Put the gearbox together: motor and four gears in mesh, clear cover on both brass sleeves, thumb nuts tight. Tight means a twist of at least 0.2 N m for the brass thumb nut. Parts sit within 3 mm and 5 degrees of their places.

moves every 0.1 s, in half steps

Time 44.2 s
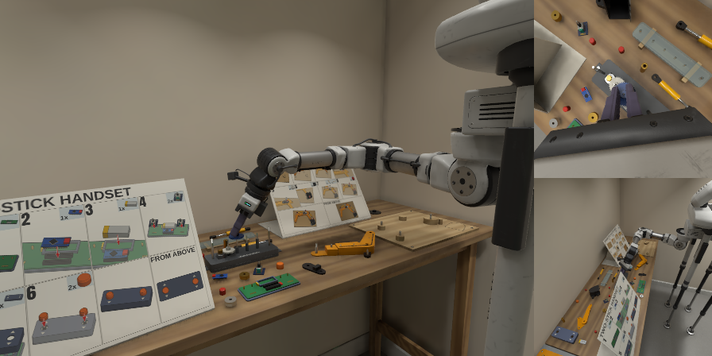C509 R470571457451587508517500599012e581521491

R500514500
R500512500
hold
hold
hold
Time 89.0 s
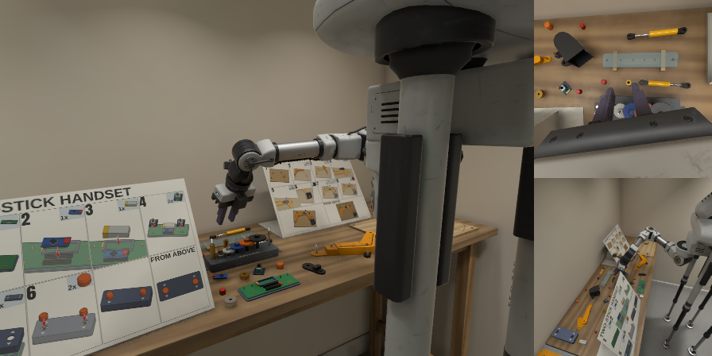C509 R463563466466586539575500566030e571511465

R507536513493494492500
R503524504
R500514500
R500508500498500499500
R500504500
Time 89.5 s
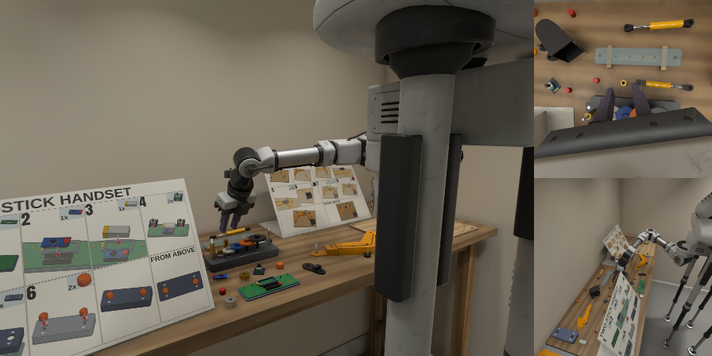C509 R464571469469589533573500568030e572514465

hold
hold
hold
R493514508
R487528516
R484536516
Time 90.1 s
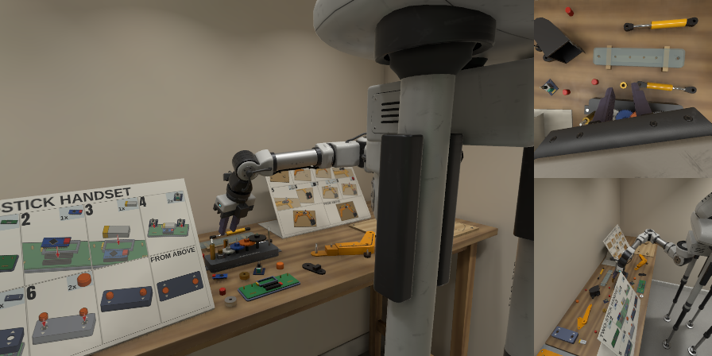C509 R463573470469589533573500568030e570516466

R485534515
R490528510
R495520504
R499512502
R500506500
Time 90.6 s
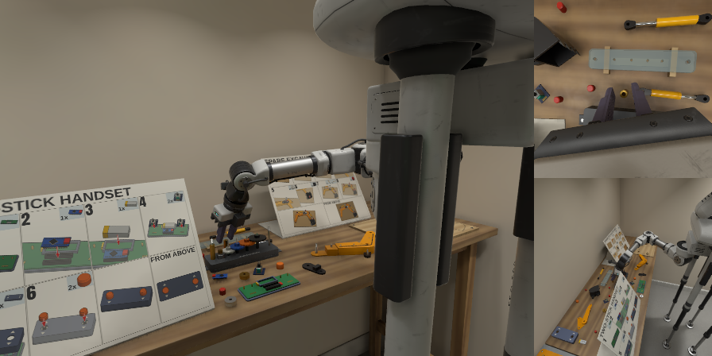C509 R461580472469589533573500569030e568520466

R500504500
hold
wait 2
R500500500500500500470
hold
hold
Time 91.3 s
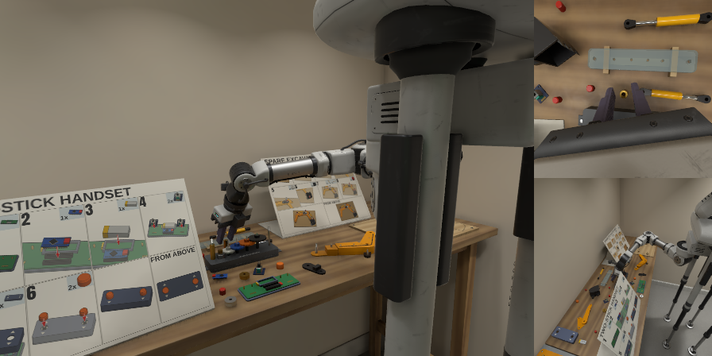C509 R461581472469589533573500569022e568520466

hold
hold
hold
R500490500
R500474500
R503450499500504500500
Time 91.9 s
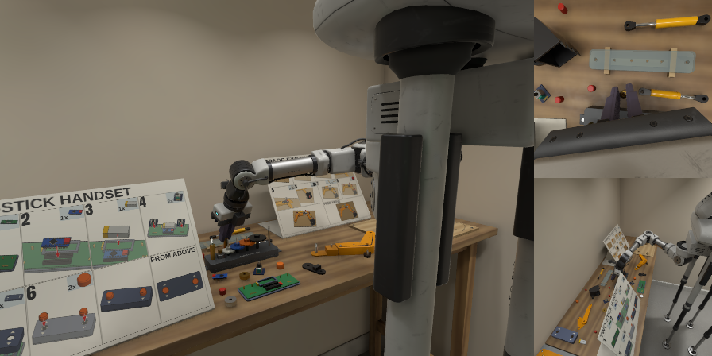C509 R461580472469589533573500568013e568519466

R507426499500510500500e503452495
R519410499500516500500
R537402499500522500500
R560414498500526500500
R583440495500526500500
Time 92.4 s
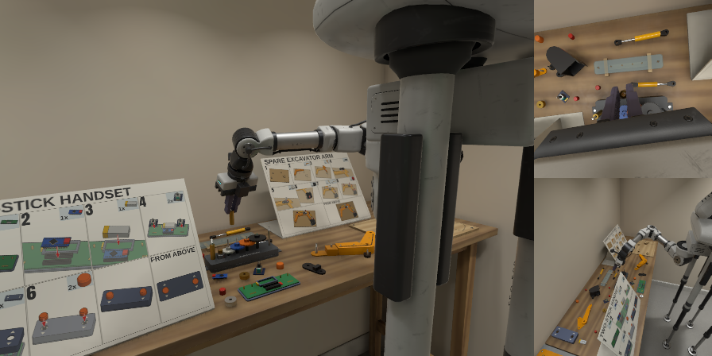C509 R469556472474589538583500556013e573505463

R597470493500524500500
R602494496501520498500
R590512497499516497500
R568520496498514499500
R542522498500512500500
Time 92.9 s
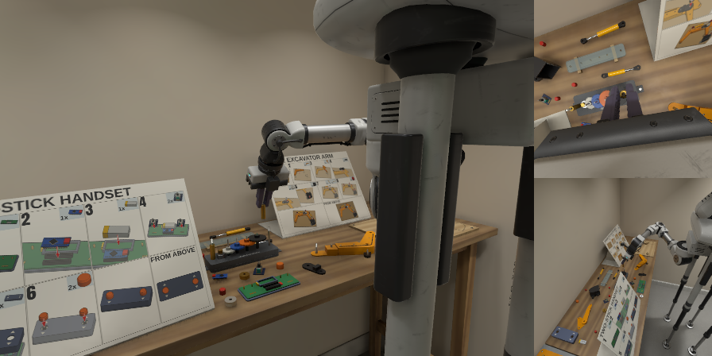C509 R491554471481589541591500541013e593503456

R521522500500510500500
R509516500
R503512499
R500506500500502500500
hold
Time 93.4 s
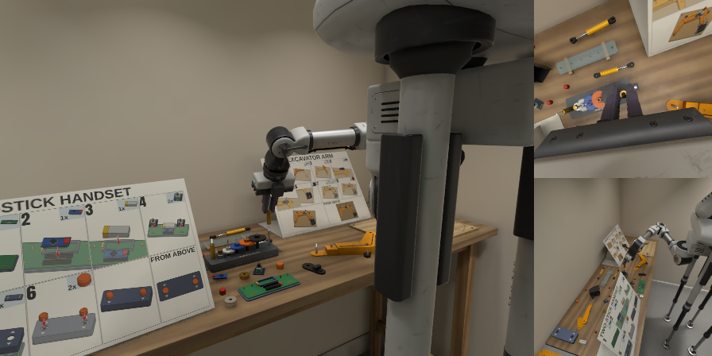C509 R495558470483589542593500536013e595505456

hold
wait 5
R499504502
R497508501
R497510501
R500512500
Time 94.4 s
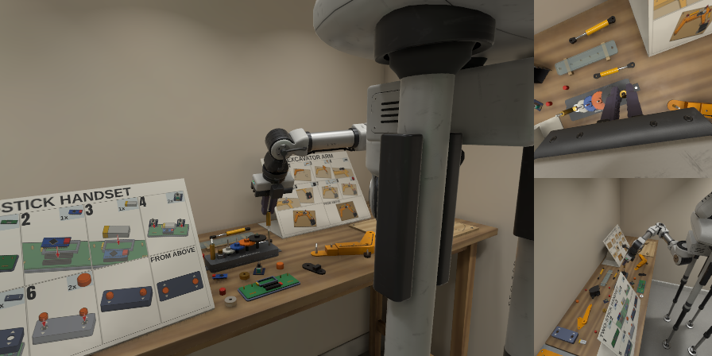C509 R495559471484589543594500535013e594505456

R500514500
R500514500
R500508500
hold
hold
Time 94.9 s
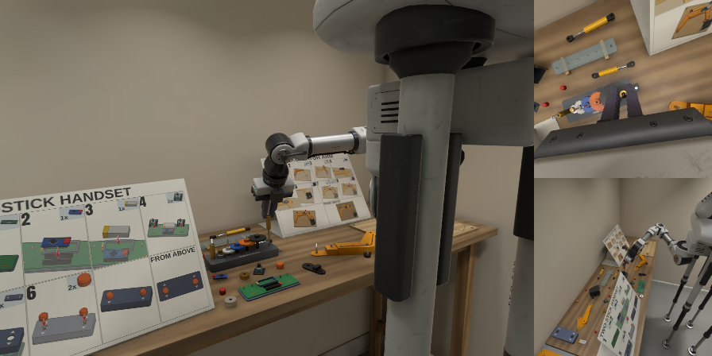C509 R495562471484589543594500535013e594506456

R500514500
R500530500
R500540500
R502542501
R502538501
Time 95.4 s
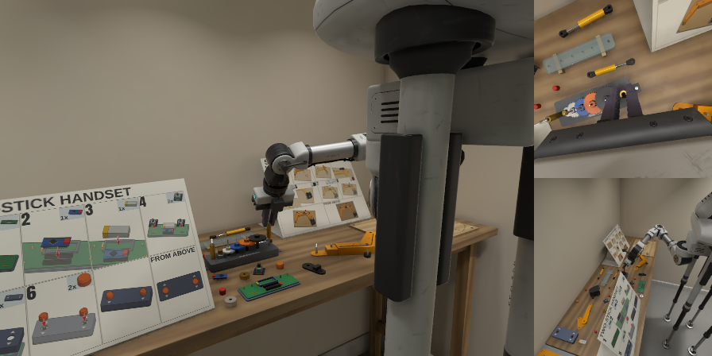C509 R495570471483589542594500535013e594510457

R500532500
R502524501
R502516501
R502510501
hold
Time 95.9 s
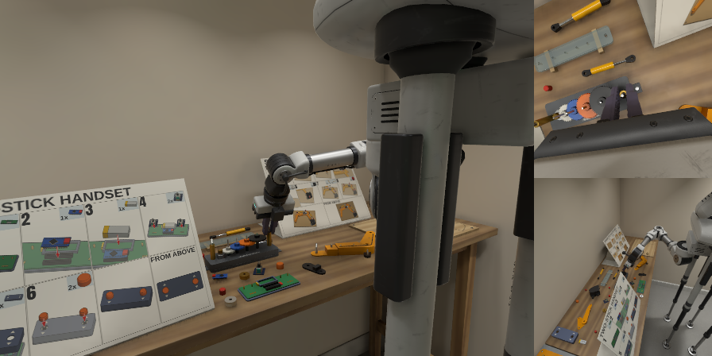C509 R495575471483589543593501536013e594513458

hold
R502506501499500497510
R502506501499500497507
hold
hold
hold
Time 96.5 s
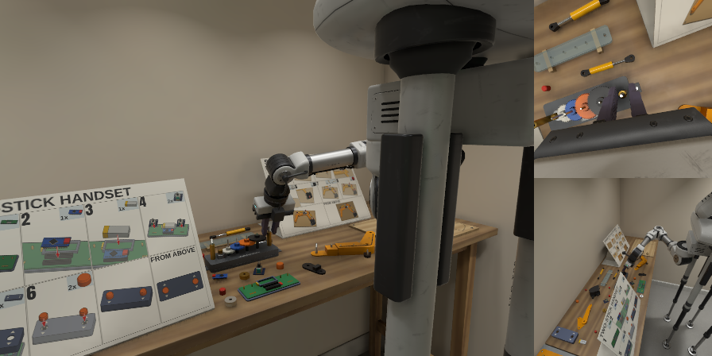C509 R495575471484589542593500536020e594513458

hold
R500492500
R500476500
R499460502498508499500
R499452502494520499500
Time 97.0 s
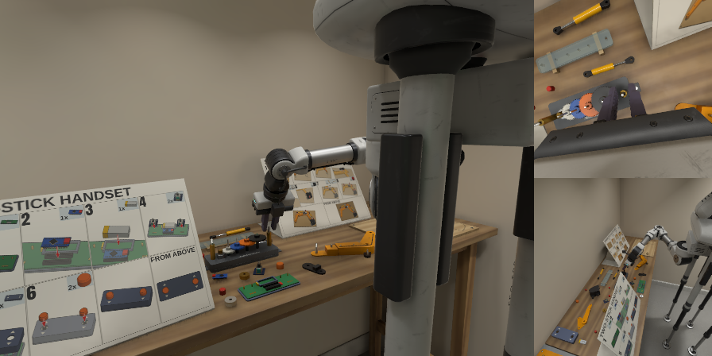C509 R495571471485589542594500533020e593510458

R485454508488538498500
R462460520481560497500
R435472533476572498500
R412484545477572501500
R402500551477572506500
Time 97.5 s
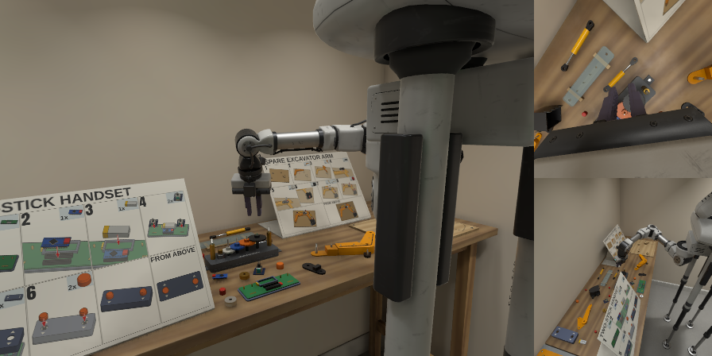C509 R482562478505596528598500481020e570506464

R398514550476576510500
R412532541477578513500
R433546532481576515500
R456552522485566515500
R475548512491550513500
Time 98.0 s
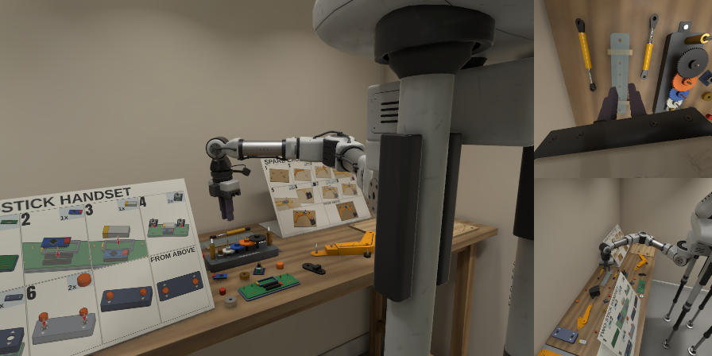C509 R462570488506600504564499423020e547515467

R488538505494536511500e510536503
R496526503498522508500
R500518500500512504500
R500510500
R500506500499502502500
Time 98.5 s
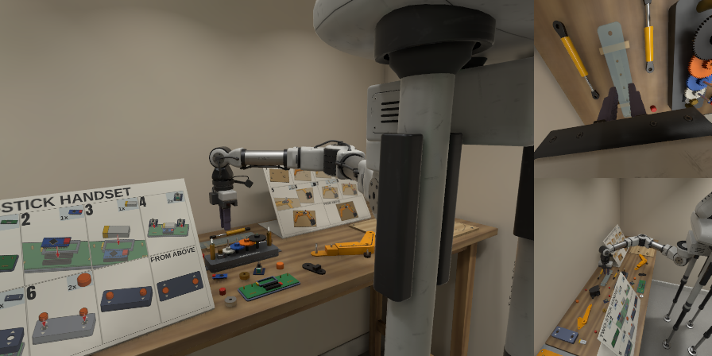C509 R460577488500600500547500412020e548520467

hold
R500500500500500500500
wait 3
R500500500500500500533
hold
hold
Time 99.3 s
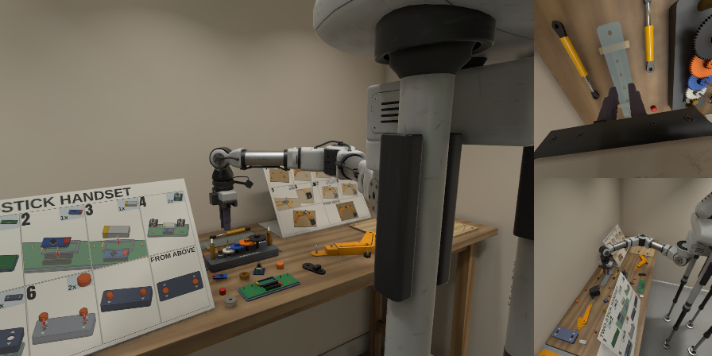C509 R460577488500600500547500412020e548521467

hold
hold
hold
hold
hold
R500510500
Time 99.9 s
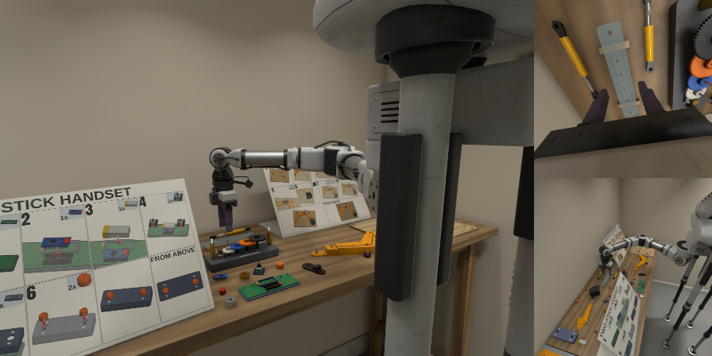C509 R460577488500600500547500412053e548521467

R497526501
R497538501
R497542501
R498536499
R500526500
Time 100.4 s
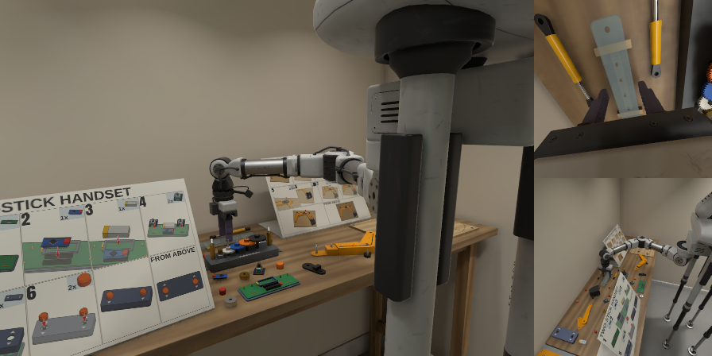C509 R460585488500600500547500412053e548525467

R500516500
R500510500
R500506500
hold
hold
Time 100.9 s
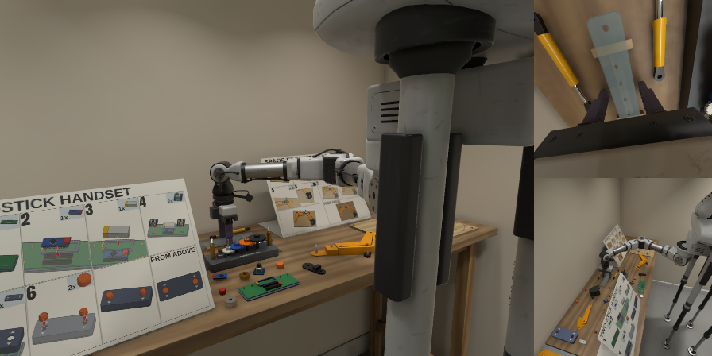C509 R460589488500600500547500412053e548526467

hold
R500500500500500500460
R500500500500500500460
R500500500500500500460
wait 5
R500500500500500500460
R500500500500500500490
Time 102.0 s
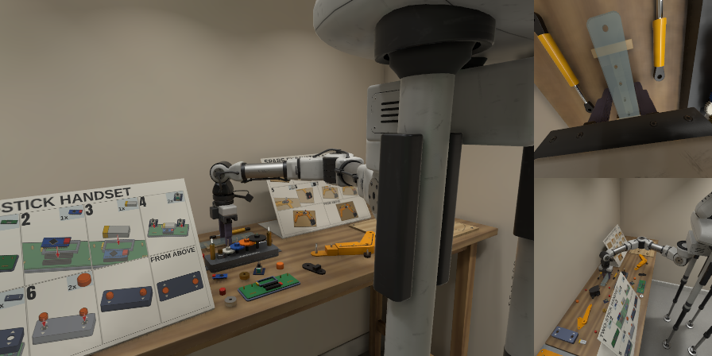C509 R460589488500600500547500412039e548526467

R500490500500500500490
R500472500500500500490
R500448500
R500424500
R501420498500484500500
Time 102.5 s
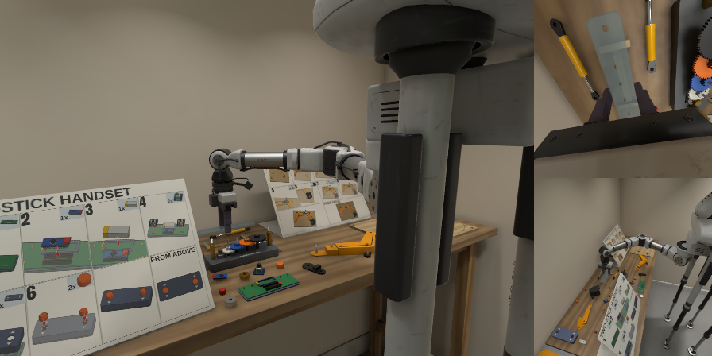C509 R460576488500600500548500412039e548521467

R500434496500458500500
R503454495500434500500
R505466491500420500500
R509474484500412500500
R511478479500410500500
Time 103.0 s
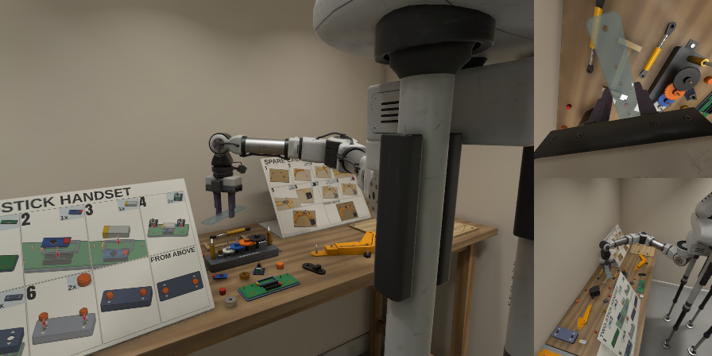C509 R461565485500600500593500462039e549515467

R516480475500410500500e520504502
R520484468500408500500
R521490461500408500500
R526494457500410500500
R528496452500410500500
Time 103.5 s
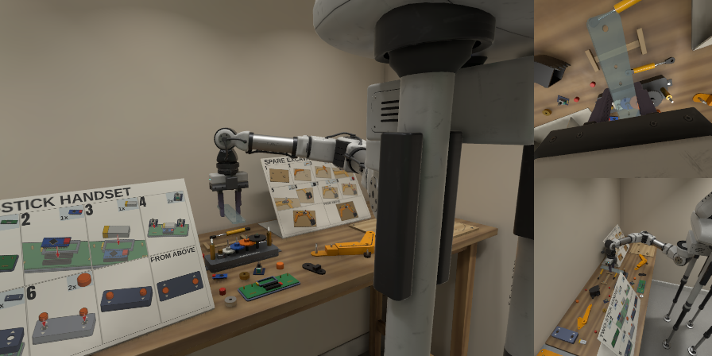C509 R466562477500600500593500537039e555516467

R531498446500408500500
R529504445500408500500
R527506451500410500500
R525510459498410499500
R521512466498410499500
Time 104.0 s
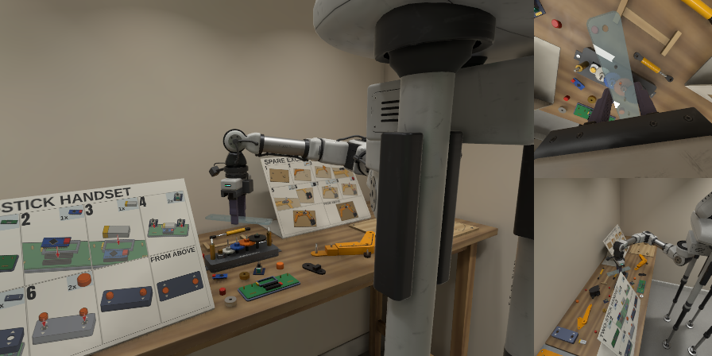C509 R474564462500600500525500597039e563518467

R514514474500412500500e509524500
R510516481500416500500
R507516488500428500500
R504514493500446500500
R502510496500462500500
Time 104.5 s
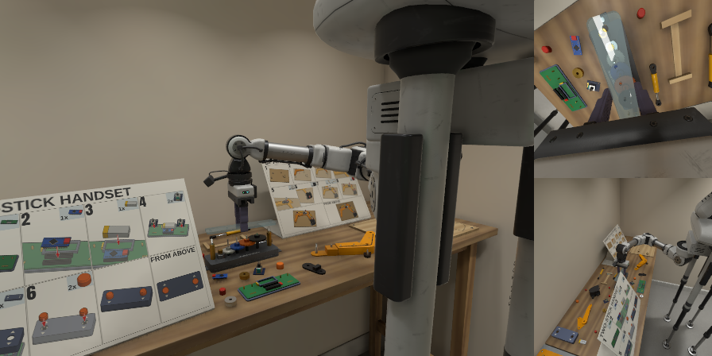C509 R476568458500600500462500592039e565523467

R500506500500476500500
R499504502500488500500
R500506500500494500500
hold
hold
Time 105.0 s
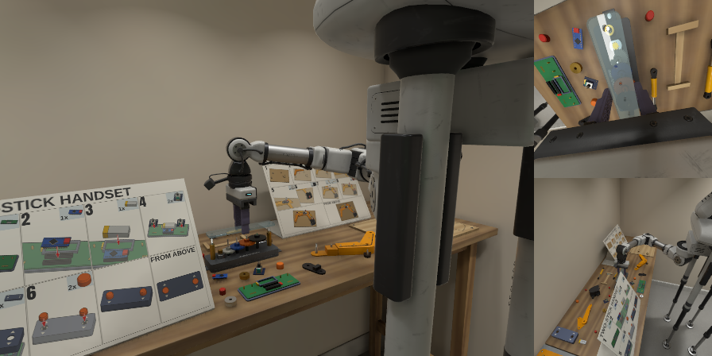C509 R476569458500600500453500588039e565524467

hold
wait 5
R499504502
R499508502
R499510502
R500512500
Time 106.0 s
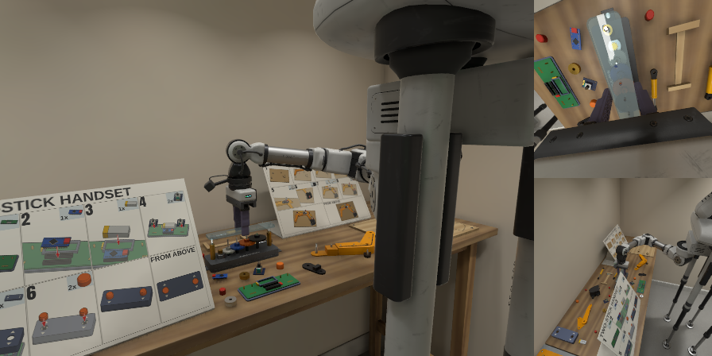C509 R476570459500600500453500588039e565524467

R500514500
R500514500
R500510500
R500504500
R500500500
hold
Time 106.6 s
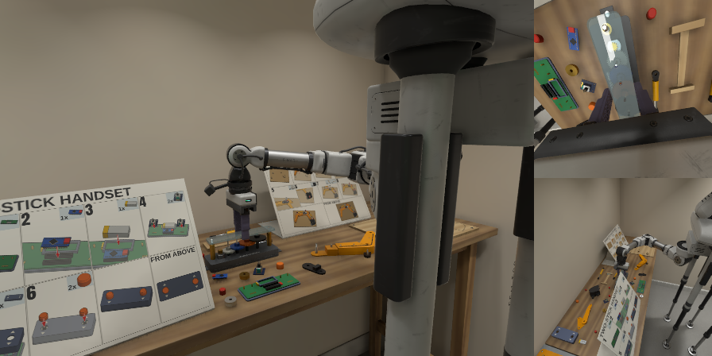C509 R476573459500600500453500588039e566526467

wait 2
R500504500
R500510500
R502514501
R502512501
R502508501
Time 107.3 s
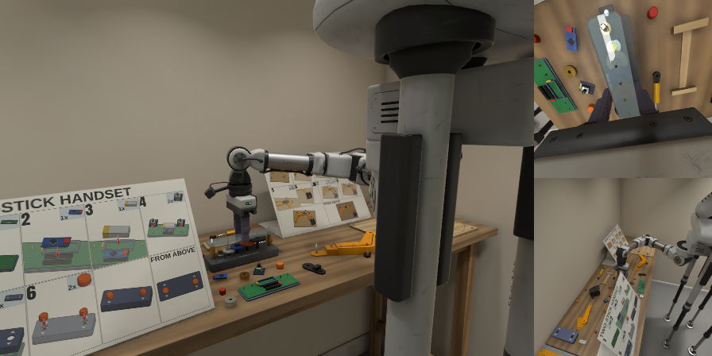C509 R476575459499600500453500588039e566527467

hold
hold
R502506501501500498510
R502506501501500498507
hold
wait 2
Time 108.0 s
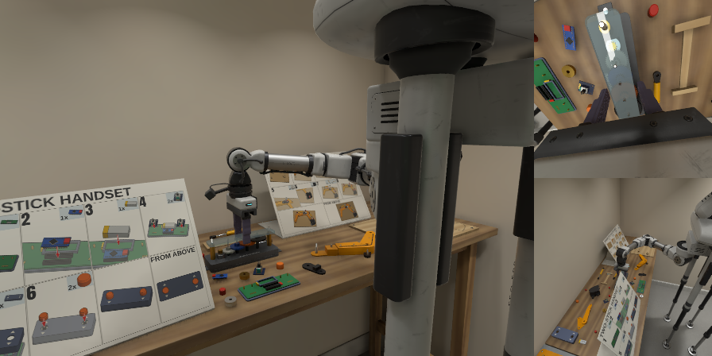C509 R476576459500600500453500588049e566527467

hold
R500490500
R500472500
R495456497498494504500
R484446496496484507500
